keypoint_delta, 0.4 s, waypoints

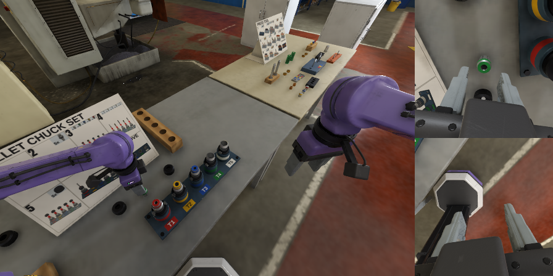R 248 373 227, 0 100 1, 98 0 19, 59. L -236 538 255, 0 100 0, 44 0 -90, 45. Base. Head 0 49. Camera 1477, 0 75 66, 100 0 0

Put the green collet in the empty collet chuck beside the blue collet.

R500500500500500500500500500 L500510501498499501502500493 B500500500
